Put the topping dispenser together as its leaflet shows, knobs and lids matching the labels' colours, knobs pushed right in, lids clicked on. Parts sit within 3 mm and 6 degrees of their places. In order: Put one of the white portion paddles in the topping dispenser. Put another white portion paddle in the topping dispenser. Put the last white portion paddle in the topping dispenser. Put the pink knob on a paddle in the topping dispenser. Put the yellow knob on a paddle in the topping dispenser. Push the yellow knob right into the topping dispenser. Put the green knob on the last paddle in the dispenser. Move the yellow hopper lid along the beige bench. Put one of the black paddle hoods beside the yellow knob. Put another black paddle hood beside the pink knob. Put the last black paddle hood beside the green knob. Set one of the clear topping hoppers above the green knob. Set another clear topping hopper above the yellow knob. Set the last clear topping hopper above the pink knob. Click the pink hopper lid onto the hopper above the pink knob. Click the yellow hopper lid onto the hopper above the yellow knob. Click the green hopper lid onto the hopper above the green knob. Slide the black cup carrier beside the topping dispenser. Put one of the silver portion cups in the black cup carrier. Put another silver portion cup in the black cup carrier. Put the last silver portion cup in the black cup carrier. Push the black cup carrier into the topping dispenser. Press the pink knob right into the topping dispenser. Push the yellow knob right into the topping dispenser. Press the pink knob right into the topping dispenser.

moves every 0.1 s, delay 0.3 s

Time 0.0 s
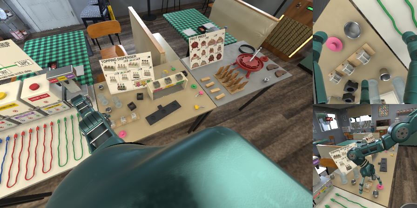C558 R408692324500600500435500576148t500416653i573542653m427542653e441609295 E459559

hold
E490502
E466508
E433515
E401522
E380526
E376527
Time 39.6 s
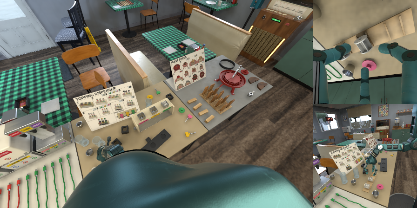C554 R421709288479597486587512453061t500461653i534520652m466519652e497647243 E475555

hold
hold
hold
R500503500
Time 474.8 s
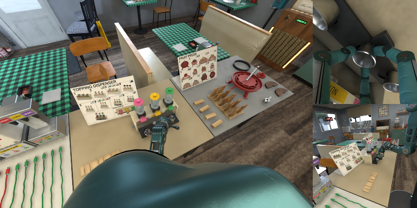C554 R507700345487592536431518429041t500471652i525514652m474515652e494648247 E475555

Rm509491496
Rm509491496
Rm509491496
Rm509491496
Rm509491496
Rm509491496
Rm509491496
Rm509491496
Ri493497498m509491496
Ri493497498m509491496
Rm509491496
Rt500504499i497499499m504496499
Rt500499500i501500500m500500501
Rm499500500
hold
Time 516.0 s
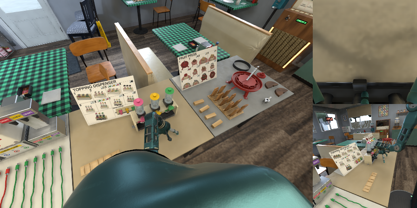C554 R510708334499600502400499507148t500391635i594554638m405555637e494645268 E475555

Rm502499501
R500501498
hold
hold
R500501499
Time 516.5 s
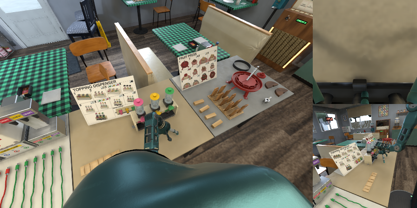C554 R510708334499600503400499507148t500391635i594554638m406555637e494645268 E475555

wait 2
R500501499
hold
R500501498
hold
R499501499m501500500
R498501499
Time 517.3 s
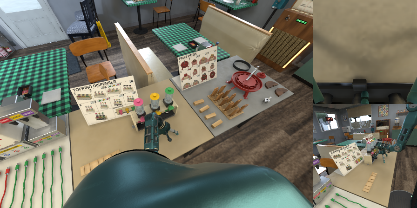C554 R509708333499600503400499507148t500391635i594554638m406554637e494645268 E475555

hold
hold
Rm499500500
hold
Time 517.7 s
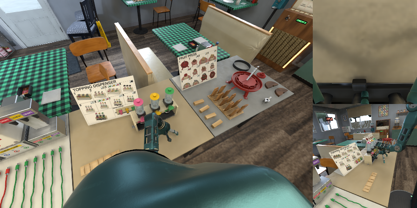C554 R509709333499600503400499507148t500391635i594554638m406554638e494645267 E475555

Rm499500500
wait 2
R499499501m502499501
R499498501
R500497501
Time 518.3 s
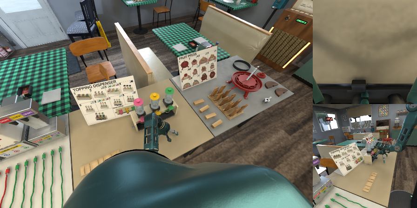C554 R509709333499600502400499507148t500391635i594554638m404555636e494645267 E475555

R500496502
R500496502
R500496501
R501495500
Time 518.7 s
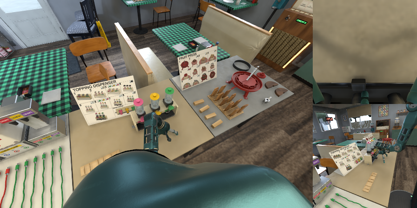C554 R509708333499600502400499507148t500391635i594554638m406554638e494645268 E475555

R503494499
R505495496499500499500
R506496492498500499500
R507498489498500499500
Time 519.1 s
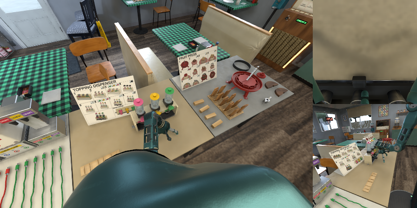C554 R509706334499600502400499507148t500391635i594554638m406554638e494645268 E475555

R508499488498500499500
R508499486
R508499484498500499500
R506500486
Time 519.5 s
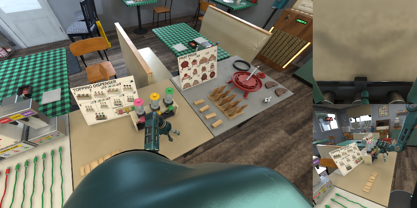C554 R512704330501600500400501507148t500391635i594554638m406554638e494645265 E475555

R505501489
R504504493499500500500
R503506494
R501506496
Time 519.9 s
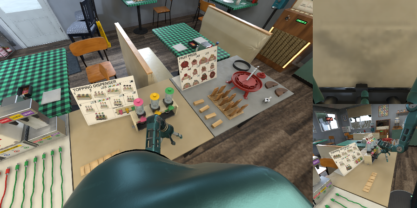C554 R515704324501600498400502507148t500391635i594554638m406554638e495646261 E475555

R500506497
R499505500
R499504502
R499502503500500499500
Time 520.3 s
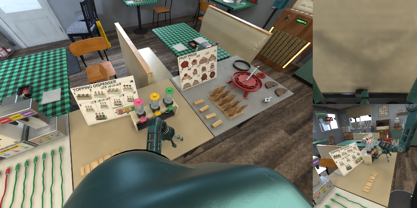C554 R516706322501600497400502507148t500391635i594554638m406554638e495647259 E475555

R500502502
hold
hold
hold
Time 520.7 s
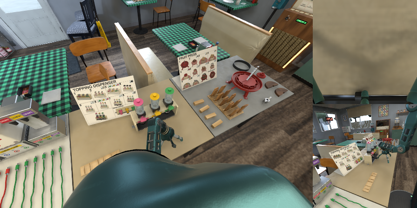C554 R516708322502600497400502507148t500391635i594554638m406554638e495647259 E475555

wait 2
R500500501
R499500502
hold
R499500501
R499500501
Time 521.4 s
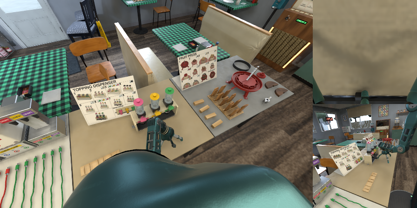C554 R516708322502600497400503507148t500391635i594554638m406554638e495646260 E475555

hold
R500500501
R500500502
hold
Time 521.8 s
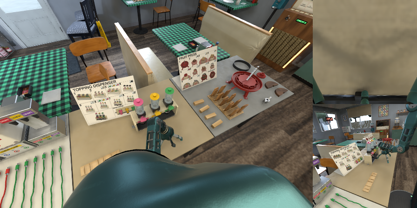C554 R515708323502600497400503507148t500391635i594554638m406554638e495646260 E475555

Rm499501499
hold
Rm498501499
hold
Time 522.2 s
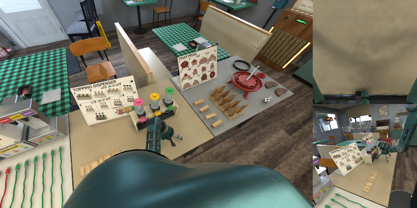C554 R515708323502600497400503507148t500391635i594554638m406554638e495646261 E475555

hold
Rm498501498
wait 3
Rm497502498
hold
R500500501
hold
hold
R499499500m499500499
hold
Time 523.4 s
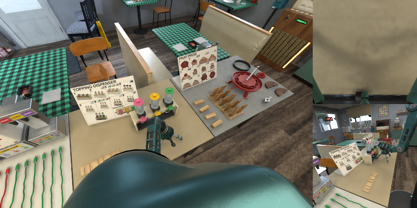C554 R515708324502600497400503507148t500391635i594554638m404555637e495646261 E475555

Rm500500499
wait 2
R501499499m500500499
R502498498m499500500
R503496498501500501500
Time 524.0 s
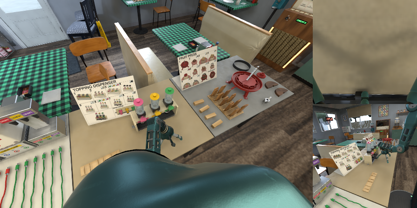C554 R515708324502600497400503507148t500391635i594554638m406554638e495646261 E475555

R502495499
R500494501501500501500
R498493504502500501500
R497496508
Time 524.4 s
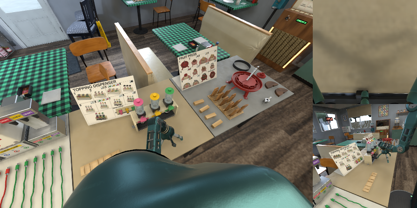C554 R516707323501600498400502507148t500391635i594554638m405555637e495646260 E475555

R496499510501500500500
R495500511501500500500
R494501511501500501500
R494501511501500501500
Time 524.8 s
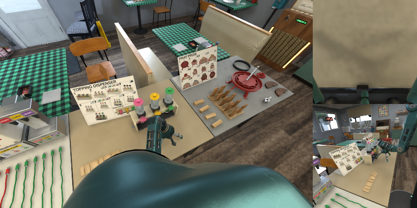C554 R515705326500600500400500507148t500391635i594554638m405555637e495646261 E475555

R495501511
R495501511501500500500
R495501509
R497501507
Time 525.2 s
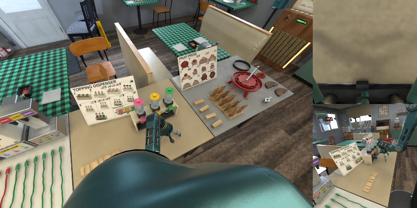C554 R513705330500600501400500507148t500391635i594554638m405555637e495646264 E475555

R498501505
R498502504
R498502504
R498502504
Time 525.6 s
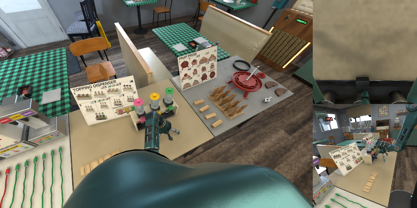C554 R511706334500600502400500507148t500391635i594554638m405555637e494645268 E475555

R499502503
R500502502
R500502500
R500503499
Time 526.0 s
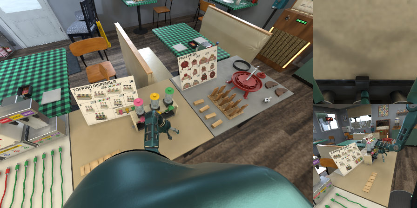C554 R510707335500600502400500507148t500391635i594554638m405555637e494644270 E475555

hold
R500502500
hold
hold
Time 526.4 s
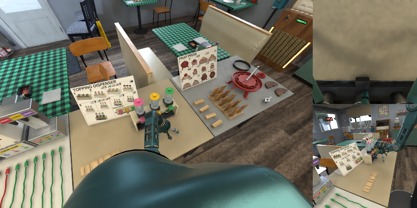C554 R510708336500600502400500507148t500391635i594554638m405555637e494644270 E475555

hold
R499500500
hold
R499501499
R500501499
R500501499
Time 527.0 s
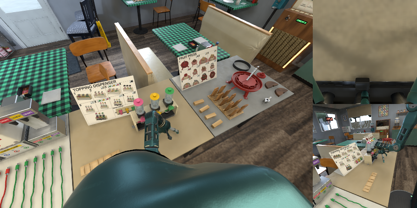C554 R510708336500600502400500507148t500391635i594554638m405555637e494644270 E475555

R501501499
hold
R501500499
R501500499
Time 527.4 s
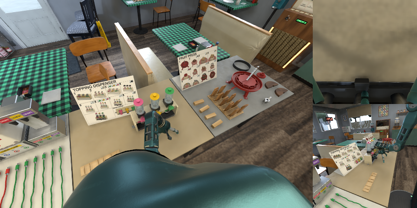C554 R510708335500600502400500507148t500391635i594554638m405555637e494644270 E475555

R501500499
R501500499
R501500498
hold
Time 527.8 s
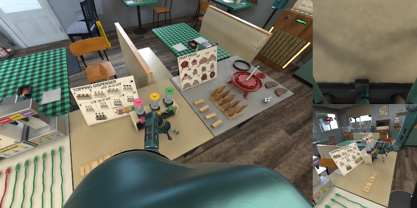C554 R510709335500600502400500507148t500391635i594554638m405555637e494644270 E475555

R500500498m501499500
hold
Rm502499501
R500500499
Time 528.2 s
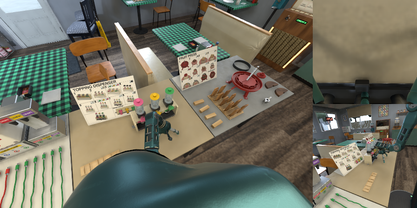C554 R511709334500600502400500507148t500391635i594554638m404555637e494644269 E475555

R500501498
hold
hold
hold
